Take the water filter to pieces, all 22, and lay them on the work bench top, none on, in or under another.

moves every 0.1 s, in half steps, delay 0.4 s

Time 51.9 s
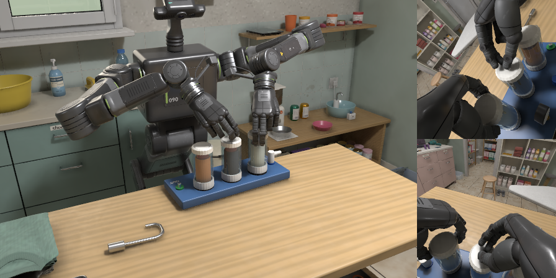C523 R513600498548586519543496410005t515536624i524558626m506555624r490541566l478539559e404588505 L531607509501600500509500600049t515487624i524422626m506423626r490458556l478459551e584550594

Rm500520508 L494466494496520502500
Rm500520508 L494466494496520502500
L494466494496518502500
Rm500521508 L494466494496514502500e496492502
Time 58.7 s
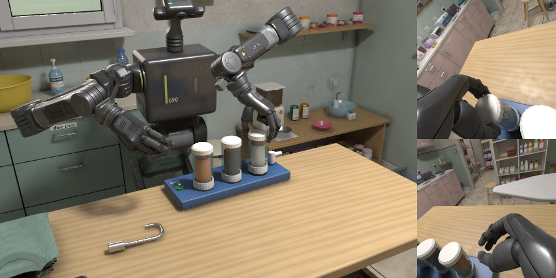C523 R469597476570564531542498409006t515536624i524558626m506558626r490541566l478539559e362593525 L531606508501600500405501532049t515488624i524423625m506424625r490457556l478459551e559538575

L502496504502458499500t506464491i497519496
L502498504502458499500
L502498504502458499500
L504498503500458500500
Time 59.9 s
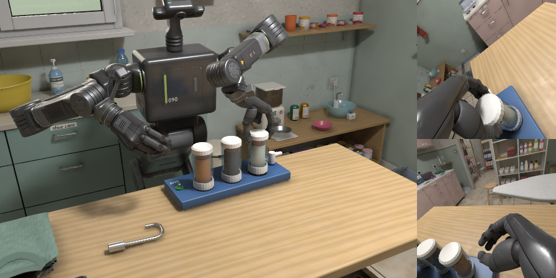C523 R469597476570564531542498409006t515536624i524558626m506558626r490541566l478539559e362593525 L532606508500600501412501452049t518487625i524422625m506424625r490457556l478459551e546543565

Lt502465491m500516495
hold
R502498504
hold
L505498504
Lt501464491
hold
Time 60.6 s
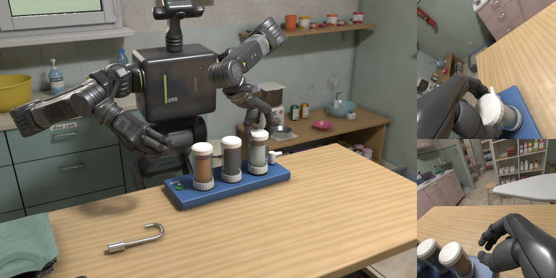C523 R469597476570564531542498409006t515536624i524558626m506558626r490541566l478539559e362593525 L532606508500600502417501444049t518487624i524423625m506424625r490457556l478459551e545544563

hold
L503496505499490498500
L502494504499478498500
L500492504500472500500
L499490507500470500500
L499490507500478500500
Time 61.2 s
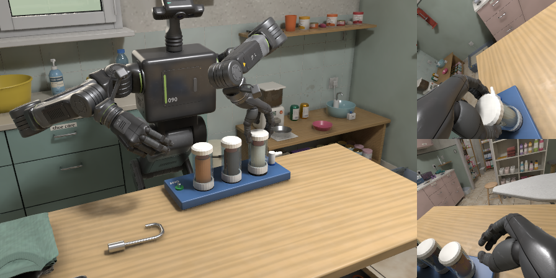C523 R469597476570564531542498409006t515536624i524558626m506558626r490541566l478539559e362593525 L532606508500600502417501444049t517487624i524423625m506424625r490457556l478459551e545544563

hold
hold
L502494508
L502496508t500474495i499514498m500512497
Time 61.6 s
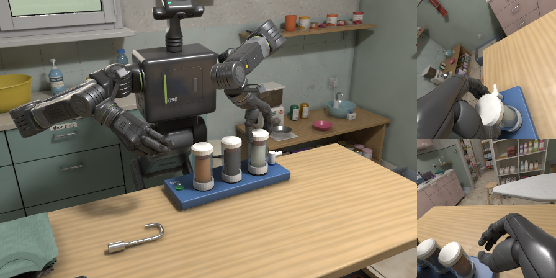C523 R469597476570564531542498409006t515536624i524558626m506558626r490541566l478539559e362593525 L532606508500600502428501431049t516487624i524423625m506424626r490457556l478459551e543546562

L504498507t500491499i500505499m500504499
Lt500501500i500499500m500499500
Li499498500m500498500
Lt500501500i499497500m500497500
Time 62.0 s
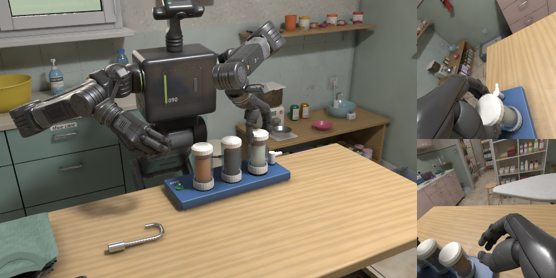C523 R469597476570564531542498409006t515536624i524558626m506558626r490541566l478539559e362593525 L532606508501600502431502427049t516487624i524423625m506424626r490457556l478459551e543547561

Li500497500m500497500
Lt499503500i500494500m500494500r500501501l500501501
Lt499506500i500490500m500490500r500501502l501502503
L499498503t498512499i500486500m500486500r500502506l501502505
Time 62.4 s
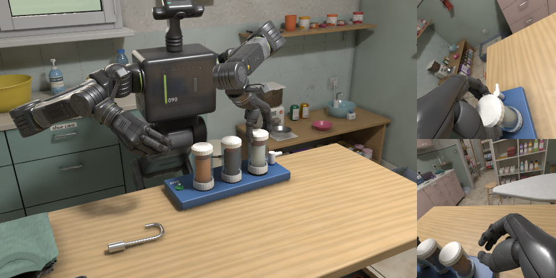C523 R469597476570564531542498409006t515536624i524558626m506558626r490541566l478539559e362593525 L532606508501600502431502427054t517491625i524422625m506424626r490457556l478459551e543547561

Lt499508500i500490500m500489500r500501504
Lt499504500
Lt500499501r500502503l500500502
L502496504500502500500t500498500r500502503
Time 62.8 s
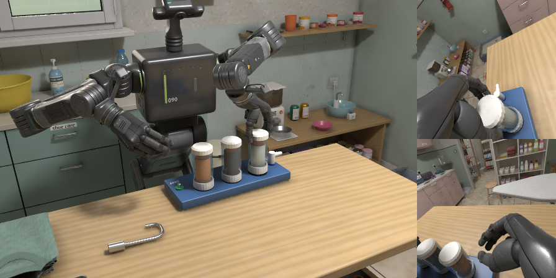C523 R469597476570564531542498409006t515536624i524558626m506558626r490541566l478539559e362593525 L532606508501600502431502427063t516494625i524415626m506417626r490458557l478460552e543547561

L500488500500514500500r500501503l500500502
L498482496500528500500r500500502l500500502
L497484499500540500500e498478513
L499492503500550500500r500499501l500500502
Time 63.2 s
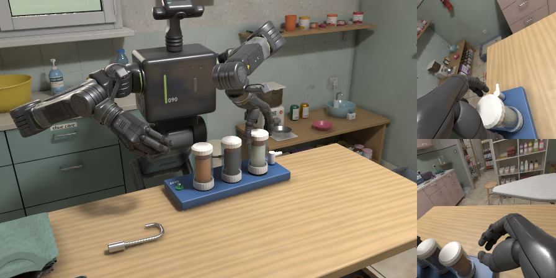C523 R469597476570564531542498409006t515536624i524558626m506558626r490541566l478539559e362593525 L532606508501600502431502427081t515502625i524406626m506406626r490460561l479461556e543547561

L502496504498570501500r500499501
L503496501498590501500r500499501
L502498504500600500500e546470543
L502498504500602500500
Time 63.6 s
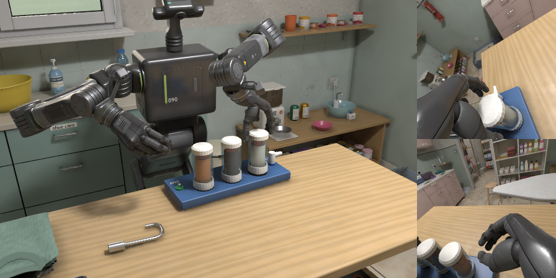C523 R469597476570564531542498409006t515536624i524558626m506558626r490541566l478539559e362593524 L531604507501600502420502440080t515500624i524406626m506406626r490461565l478461559e543544563

L500498504500602500500
L499498503500602500500e571494555
L502498504498604501500
L502496504498604501500e578514560
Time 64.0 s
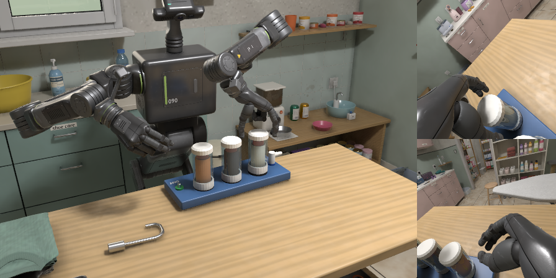C523 R469597476570564531542498409006t515536624i524558626m506558626r490541566l478539559e362594524 L531604507501600501400502493080t515501624i524406626m506406626r490460566l478461560e551539570

L502498504501602502500
L502500504501602502500
L501502502499600503500e566548551
L501500502498598501500
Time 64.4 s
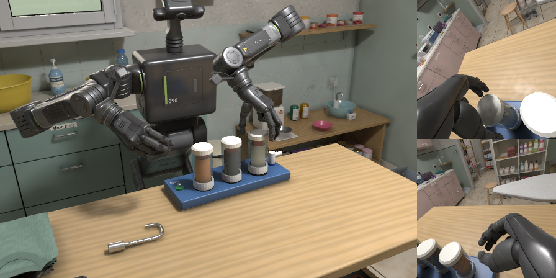C523 R469597476570564531542498409006t515536624i524558626m506558626r490541566l478539559e362593524 L530604508502600500421502561080t515501624i524406626m506406626r490460566l478461560e564537580

L501498502498594501500
L503498501499592503500
L503498501501590502500
L503498501501590502500
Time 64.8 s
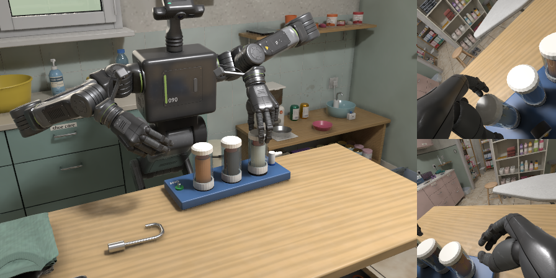C523 R469597476570564531542498409006t515536624i524558626m506558626r490541566l478539559e362593524 L530604509501600499480501598080t515501624i524406626m506406626r490460566l478461560e579545591

L501498502501592502500
L501500502501596502500
L501500502498600501500
L501498502498604501500e457532430
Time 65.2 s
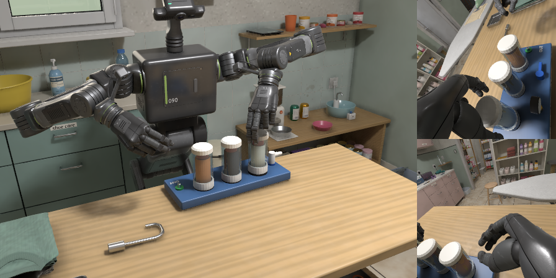C523 R469597476570564531542498409006t515536624i524558626m506558626r490541566l478539559e362593524 L530604509501600498544501590080t515501624i524406626m506406626r490460566l478461560e586556595

L499498503500606500500
L499496503500604500500
L499500503500596500500
L501498502500578500500e436494441
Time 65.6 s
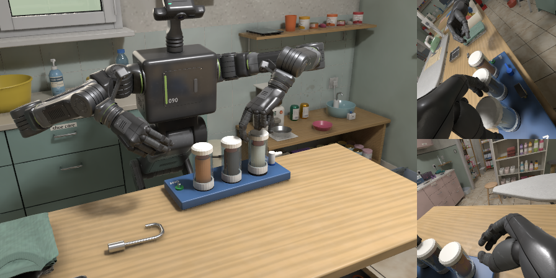C523 R469597476570564531542498409006t515536624i524558626m506558626r490541566l478539559e362593524 L531604510499600499590501545080t515501624i524406626m506406626r490460566l478461560e585567586

L499504503499560498500
L502514504499544498500
L500516504499532498500
L500512504501518497500
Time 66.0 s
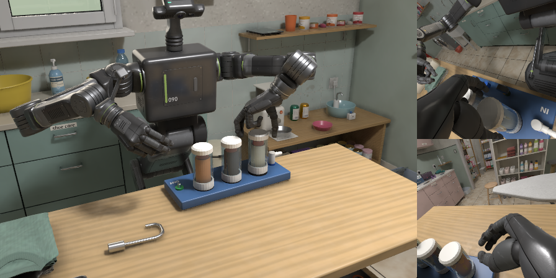C523 R469597476570564531542498409006t515536624i524558626m506558626r490541566l478539559e362593525 L532604509497600500597503475080t515501624i524406626m506406626r490460566l478461560e572571571

hold
L501500502
Lt500495500i500504500m500504500
hold
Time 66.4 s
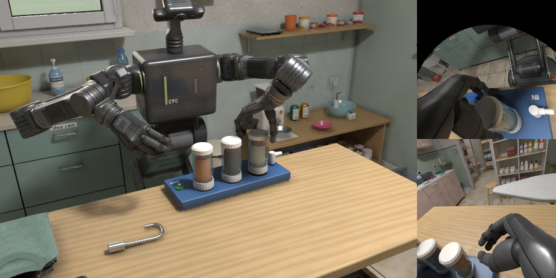C523 R469596476570564531542498409006t515536624i524558626m506558626r490541566l478539559e362594524 L532606509497600500583503444080t515501624i524406626m506406626r490460566l478461560e565571565

Lt500495500i500504500m500505500
Lt500495500i500504500m500505500
Lt500495500i500504500m500505500
Lt500495500i500504500m500505500
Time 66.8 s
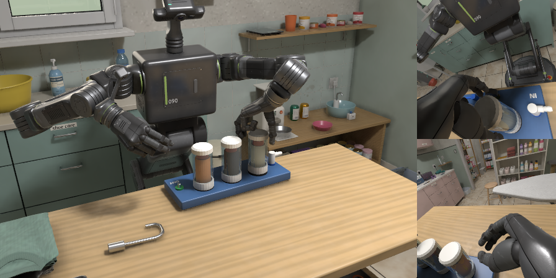C523 R469597476570564531542498409006t515536624i524558626m506558626r490541566l478539559e362594524 L532607509498600501581502442078t515500624i524406626m506407626r490460566l478461560e564571564

Lt500495500i500504500m500505500
Lt499500500i500505500m500505500
Lt500501500m500505500
Li500505500m500506500
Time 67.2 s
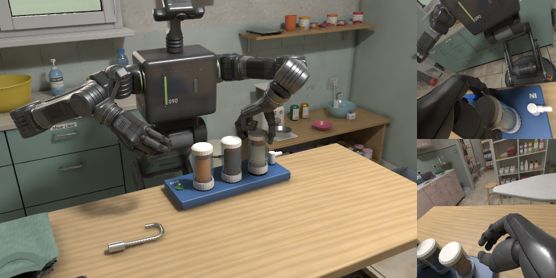C523 R469597476570564531542498409006t515536624i524558626m506558626r490541566l478539559e362594524 L532607509498600501581502442066t515493624i524412626m506413626r490460566l478461560e564571564

Li500505500m500506500
Li500505500m500506500
Li500505500m500506500
Li500505500m500501499
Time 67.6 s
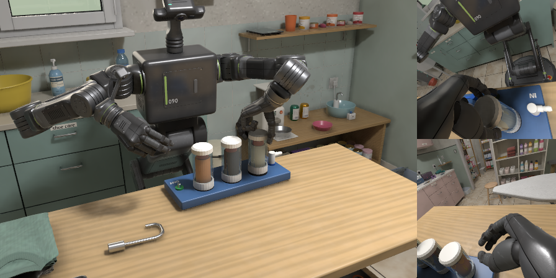C523 R469597476570564531542498409006t515536624i524558626m506558626r490541566l478539559e362594524 L532607509498600501581502442059t515492624i524417626m506419626r490460566l478461560e564571564

Li500505500
Lt500496500i500501500m500503499
Lt500488500i499505499m500508499r500500498l501500498
Lt501480498i499509498m500512497r500500497l501500497
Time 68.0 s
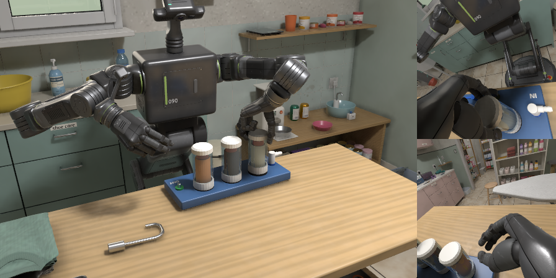C523 R469597476570564531542498409006t515536624i524558626m506558626r490541566l478539559e362594524 L531607509498600501581502442054t515493624i524424626m506424626r490460566l478461560e564571564

Lt501477497i499512497m500513496
Lt501477497i499512498m500514496r500500497l501500497
L501494502500488500500t501477497i499512498r500500497
L501490502500472500500l500500498
L502488504498462501500r500500497l500500498
L502490504498460501500
L502490504498460501500r500499497l500499498e530492527
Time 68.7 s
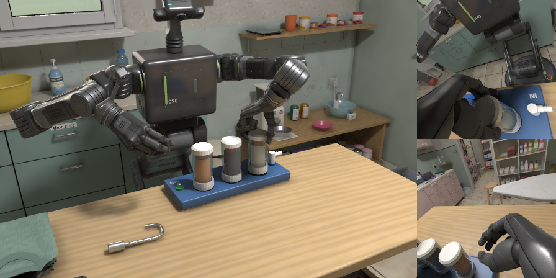C523 R469597476570564531542498409006t515536624i524558626m506558626r490541566l478539559e362594524 L532607509498600501581502442050t515490624i524425625m506425626r490460563l479461557e564571564

L499488503500460500500
L500488504500460500500
L502488504498460501500t503477497r499499498l500499498
L502488504498460501500
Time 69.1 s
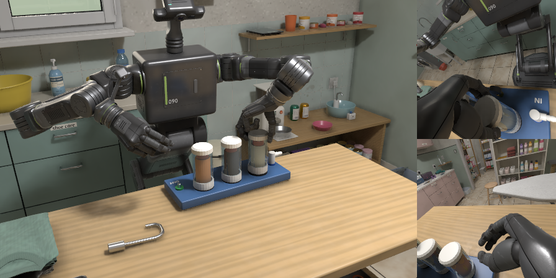C523 R469597476570564531542498409006t515536624i524558626m506558626r490541566l478539559e362594524 L531607509498600500592502461050t514490624i524425625m506425626r490460559l479461554e569572568

L503488501498460501500
L504488503500460500500t504477497m500515495r500498499l500499499e524488528
L504488503500460500500
L504488503498460501500
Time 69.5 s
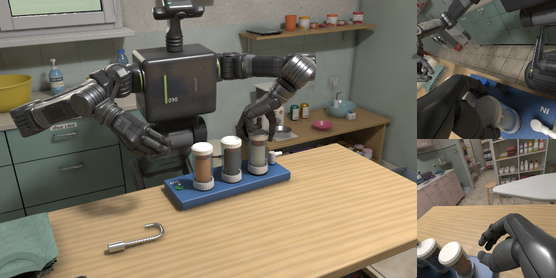C523 R469597476570564531542498409006t515536624i524558626m506558626r490541566l478539559e362593525 L531607509498600500599502488050t514490624i524425626m506425626r490459557l479460553e575571574

L505488504497462499500
L503490505497472499500
hold
hold
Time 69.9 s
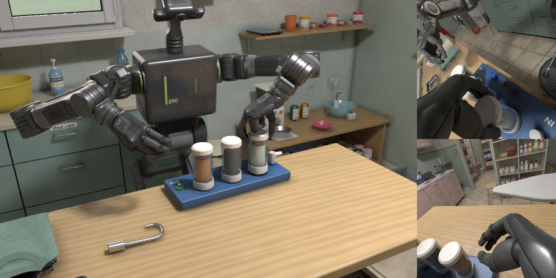C523 R469597476570564531542498409006t515536624i524558626m506558626r490541566l478539559e362594524 L531607509498600500599502515050t515490624i524425626m506425626r490457556l478458551e580571579

L503490505500500500500
hold
L503490505500494500500
L502490504500482500500
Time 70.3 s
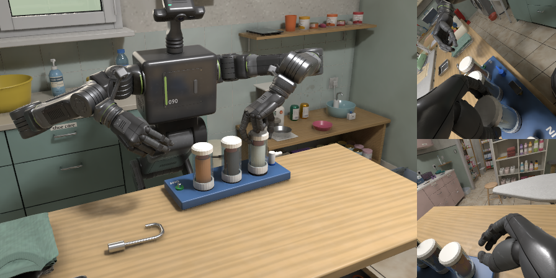C523 R469597476570564531542498409006t515536624i524558626m506558626r490541566l478539559e362594524 L531607509499600498594502533050t515490624i524425626m506425626r490457556l478458551e584570584

L502488504500470500500e509480520
L503490505500462500500
L503490505500462500500
L503490505500462500500
L501490506499462498500
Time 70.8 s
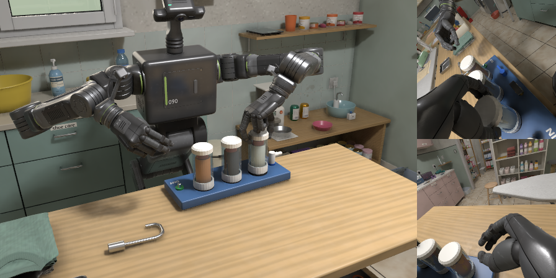C523 R469597476570564531542498409006t515536624i524558626m506558626r490541566l478539559e362594524 L531607509498600499592502538050t515490624i524425626m506425626r490457556l478458551e584569584

L501490506499462498500
L501490506500462500500
L501490506500462500500e499470514
Re502498499 L500490504500462500500
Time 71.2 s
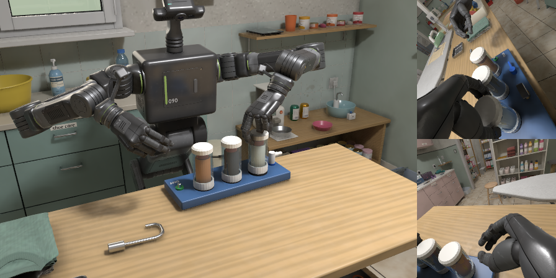C523 R469597476570564531542498409006t515536624i524558626m506558626r490541566l478539559e362593524 L531606508499600499580502560050t515490624i524425626m506425626r490457556l478458551e586566589

L500490504500462500500
L500490504500462500500
L501490506497462499500
L501490506499462498500
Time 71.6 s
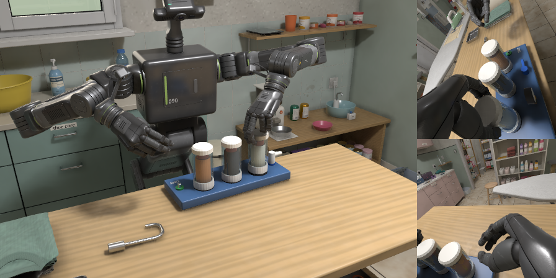C523 R469597476570564531542498409006t515536624i524558626m506558626r490541566l478539559e362594524 L530606508499600499562502579050t515490624i524425626m506425626r490457556l478458551e587562592

L499490507500462500500
L498490505500462500500
L500490504500462500500
L500488504500460500500
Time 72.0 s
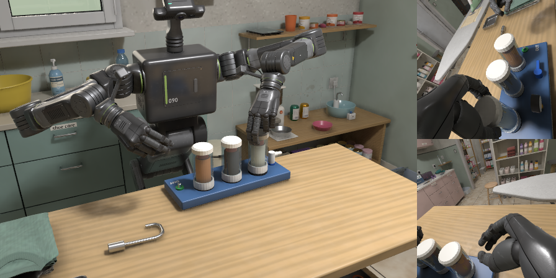C523 R469597476570564531542498409006t515536624i524558626m506558626r490541566l478539559e362593525 L530606508500600498539502592050t515490624i525425626m506425626r490457556l478458551e586556594

L500490504500460500500
L497490504499468498500
L497490504499482498500
hold
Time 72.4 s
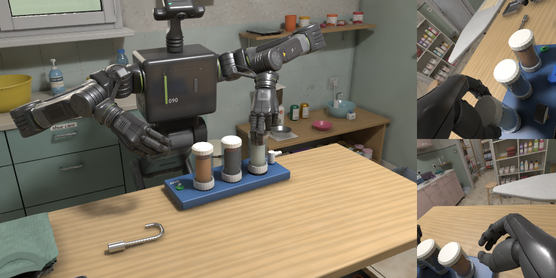C523 R469597476570564531542498409006t515536624i524558626m506558626r490541566l478539559e362593525 L530606508500600498514502599050t516490624i525425626m506425626r490457556l478458551e584551594

hold
L497490504500484500500
L497490504500470500500e480478488
L497490504500464500500
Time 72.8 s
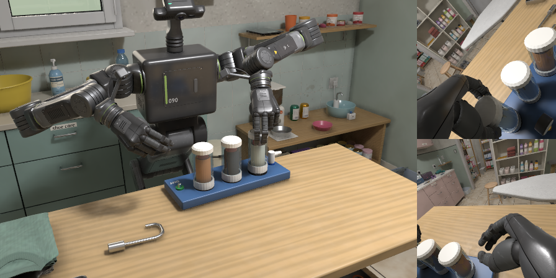C523 R469597476570564531542498409006t515536624i524558626m506558626r490541566l478539559e362593525 L531606508501600498493502600050t516490624i525425626m506425626r490457556l478458551e582548592

L497490504500462500500
L497490504500462500500
L497490504500462500500t504478497
L497490504500462500500e471478480
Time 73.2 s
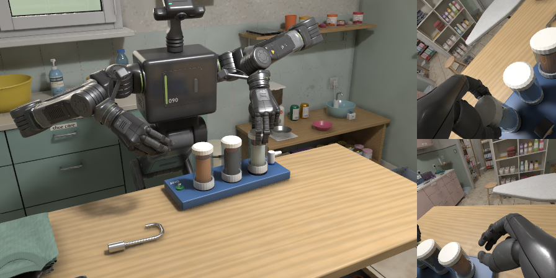C523 R470597476570564531542498409006t515536624i524558626m506558626r490541566l478539559e362593525 L531606508501600499483502598050t516490624i525425626m506425626r490457556l478458551e580547591

L497490504500462500500
L495490503500462500500
L495492503500464500500
L495490503500462500500
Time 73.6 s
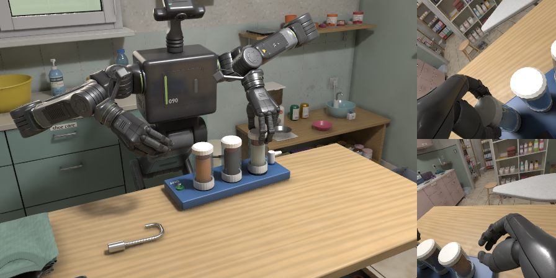C523 R469597476570564531542498409006t515536624i524558626m506558626r490541566l478539559e362593524 L531606508501600499458501591050t516490624i525425626m506425626r490457556l478458551e576543588

L495490503500462500500
L495490503500462500500e464486476
L494492501500462500500
L494492501500462500500
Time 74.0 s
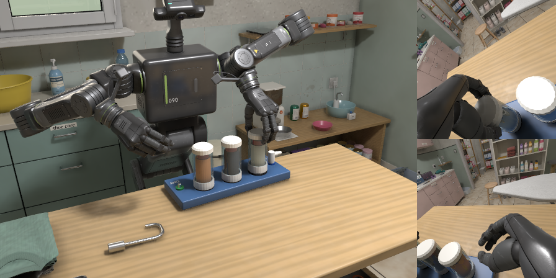C523 R469597476570564531542498409006t515536624i524558626m506558626r490541566l478539559e362593525 L531606508502600499436501577050t516490624i524425626m506425626r490457556l478458551e570540583

L494492501500466500500
L494490501500478500500
hold
L494492501498498501500
